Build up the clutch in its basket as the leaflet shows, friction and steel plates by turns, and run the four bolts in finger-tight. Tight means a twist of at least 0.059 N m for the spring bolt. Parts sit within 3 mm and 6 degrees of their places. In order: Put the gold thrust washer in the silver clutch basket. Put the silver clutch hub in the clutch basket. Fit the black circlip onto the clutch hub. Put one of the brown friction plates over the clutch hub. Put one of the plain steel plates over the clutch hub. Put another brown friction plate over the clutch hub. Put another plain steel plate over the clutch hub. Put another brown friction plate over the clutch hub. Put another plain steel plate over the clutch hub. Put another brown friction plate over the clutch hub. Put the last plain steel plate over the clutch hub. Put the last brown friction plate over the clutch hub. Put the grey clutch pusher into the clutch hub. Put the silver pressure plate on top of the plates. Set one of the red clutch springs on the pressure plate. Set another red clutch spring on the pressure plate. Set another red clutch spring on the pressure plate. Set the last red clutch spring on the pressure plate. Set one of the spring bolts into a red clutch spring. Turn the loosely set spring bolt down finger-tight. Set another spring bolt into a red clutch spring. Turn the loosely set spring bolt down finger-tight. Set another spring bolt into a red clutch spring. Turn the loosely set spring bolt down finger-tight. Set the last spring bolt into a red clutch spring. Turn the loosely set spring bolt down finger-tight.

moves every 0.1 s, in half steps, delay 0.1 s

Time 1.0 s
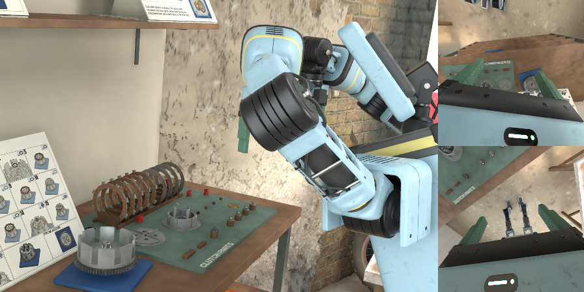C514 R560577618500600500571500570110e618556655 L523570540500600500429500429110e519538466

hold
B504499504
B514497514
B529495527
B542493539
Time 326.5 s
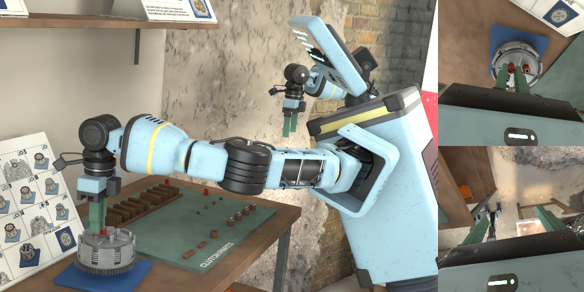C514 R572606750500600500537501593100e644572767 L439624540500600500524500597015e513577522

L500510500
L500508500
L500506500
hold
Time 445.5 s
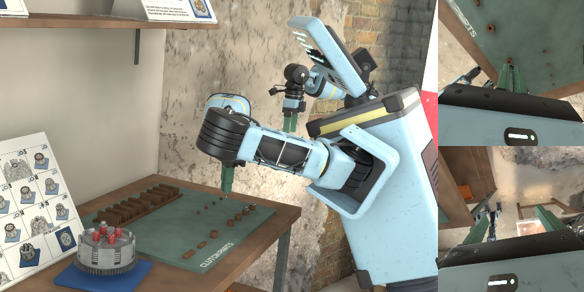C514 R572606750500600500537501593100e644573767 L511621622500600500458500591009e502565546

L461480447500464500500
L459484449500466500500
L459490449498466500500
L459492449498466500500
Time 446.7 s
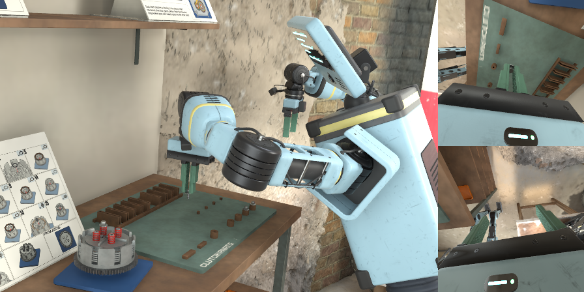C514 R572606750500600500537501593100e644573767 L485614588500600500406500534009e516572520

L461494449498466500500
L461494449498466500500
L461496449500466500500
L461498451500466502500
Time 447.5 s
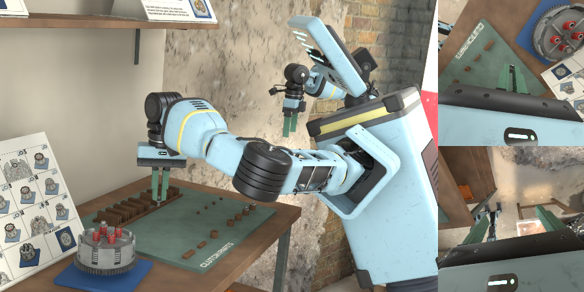C514 R572606750500600500537501593100e644572767 L468613566501600499402501482009e521575514

L463500449500466502500
L463500449500466502500
L463500451500466500500
L463500451498466500500
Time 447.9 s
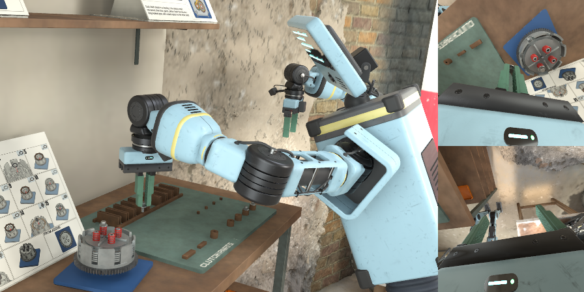C514 R572606750500600500537501593100e644573767 L460613555500600500409500458009e522577513

L463500453498466500500
L463502453500468500500
L467504457500472502500
L471506463500476502500
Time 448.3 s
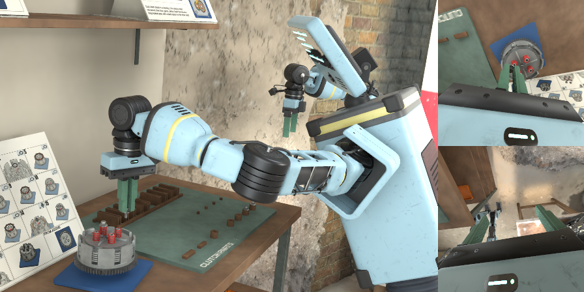C514 R572606750500600500537501593100e644573767 L452613545501600500422501437009e521576514

L477510472500484500500
L482514478498490500500e496494506
L488516484498492502500
L492512492
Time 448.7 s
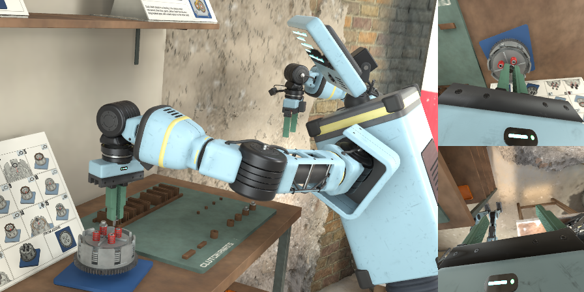C514 R572606750500600500537501593100e644573767 L448616539501600499430500428009e519576515

L498512496
L500508500
L500504500
hold
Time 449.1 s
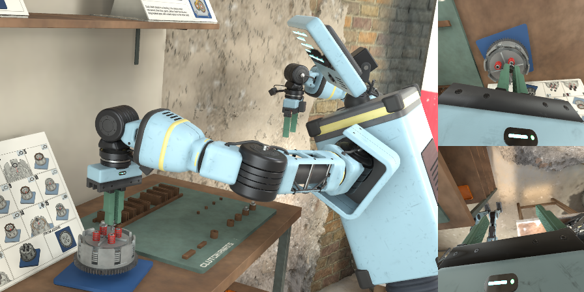C514 R572606750500600500537501593100e644573767 L447618539500600499431500428009e520576515

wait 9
L500502500
L500504500
L500506498
L500506498
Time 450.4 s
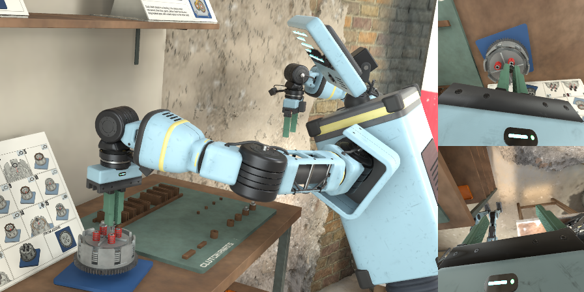C514 R572606750500600500537501593100e644573767 L447618538500600499431500428009e520576515

L502508500
L502506500
L500504500
hold
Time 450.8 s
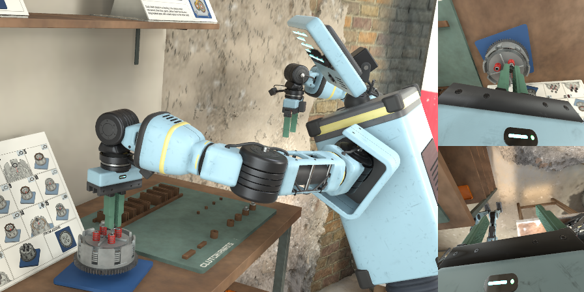C514 R572606750500600500537501593100e644573767 L447619538500600499431500428009e520577515

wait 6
L500502500
L500502498
L500502498
hold
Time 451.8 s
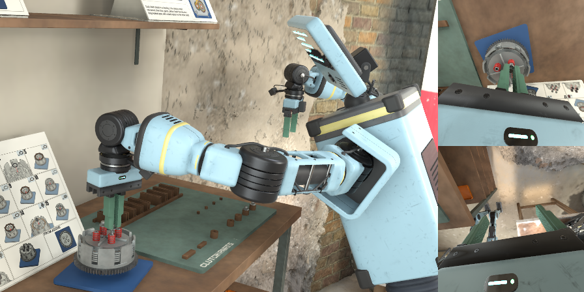C514 R572606750500600500537501593100e644573767 L447620538500600499431500428009e520577515

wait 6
L500502500
L500504500
L500504500
L500504500
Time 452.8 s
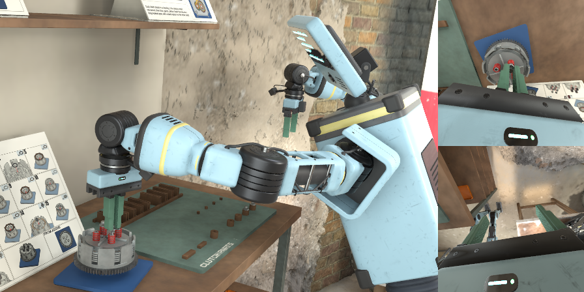C514 R572606750500600500537501593100e644573767 L447620538500600499431500428009e520577515

L500504500
L500504500
hold
hold
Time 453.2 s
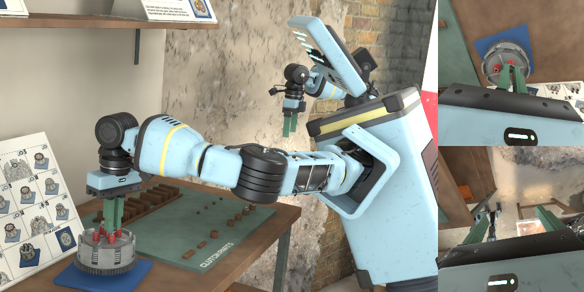C514 R572606750500600500537501593100e644573767 L447621538500600499431500428009e520577515

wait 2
L500500500
L500502500
L500504500
L500504500
L500504500
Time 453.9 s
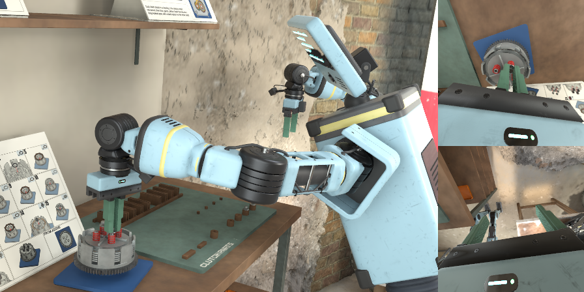C514 R572606750500600500537501593100e644573767 L447622538500600499431500428009e520578514

hold
L500504500
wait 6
L500506500500520498500
L500506500500544498500
L500506500500570500500
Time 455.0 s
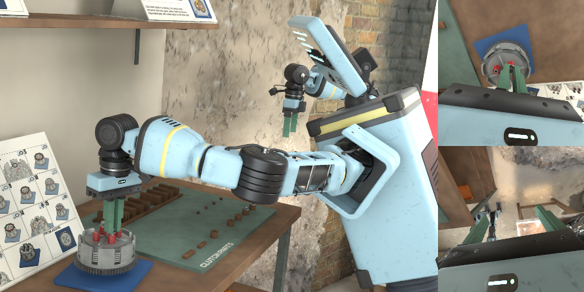C514 R572606750500600500537501593100e644573767 L447622538500600500427500432009e520578514

L500506500500590500500
L500506500500600500500
L500504502500602498500e500496502
L500504502500602498500
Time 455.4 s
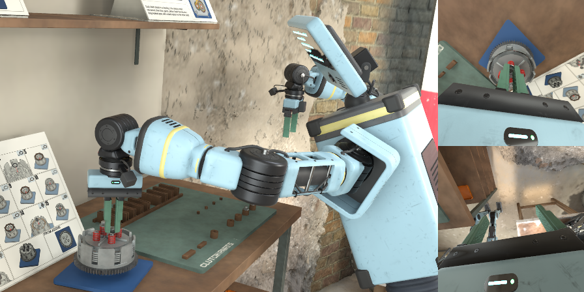C514 R572606750500600500537501593100e644573767 L447622538499600500401499486009e520578514

L500504502500602500500
L502504500500602500500
L502504500500602500500
L502504500500600500500
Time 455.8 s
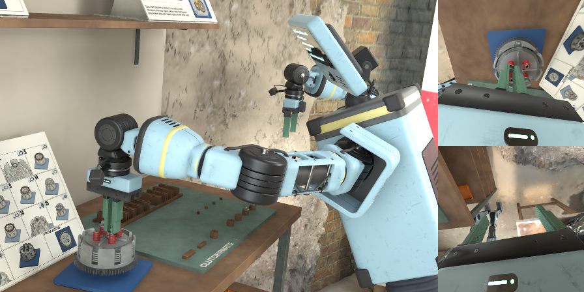C514 R572606750500600499537501593100e644572767 L447622538499600500418500557009e520578515

Re500500498 L502504500500602498500e500496500
L502504500500602498500
L502504500500602500500
L502504498500602500500
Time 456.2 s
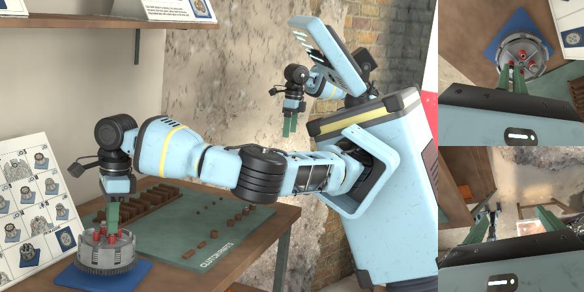C514 R572606750500600499537501593100e644572767 L447622538499600500479500598009e520578515

L502504498500600498500
L502504498498600498500
L502504498498602500500e502496500
Re498508502 L502504498500602500500
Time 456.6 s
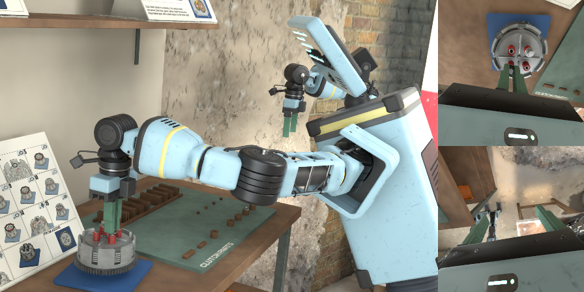C514 R572606750500600500537501593100e644572767 L447622538499600500551500586009e520578515

L502504496500602498500
L502504496498602498500
L502504498498600500500
L502504498500600500500
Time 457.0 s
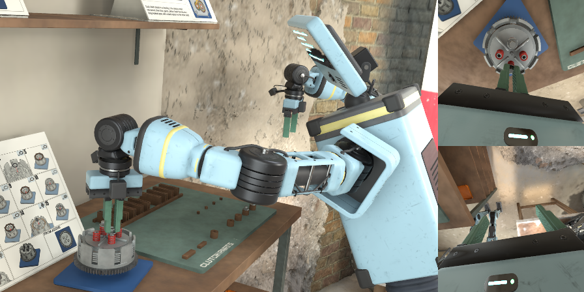C514 R572606750500600499537501593100e644573767 L447622538500600501596500528009e520578515

L502504496500602498500
L500504496500602498500e502496502
L500504498498600500500
L500504498498600500500
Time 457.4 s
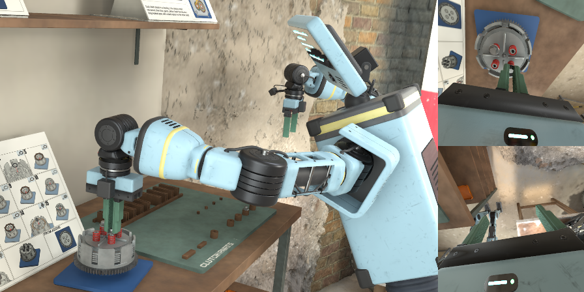C514 R572606750500600499537501593100e644573767 L447622538500600501589500455009e520578514

L500504498500600500500
L500504498500600498500
L500504498500598498500
L500504498498580500500
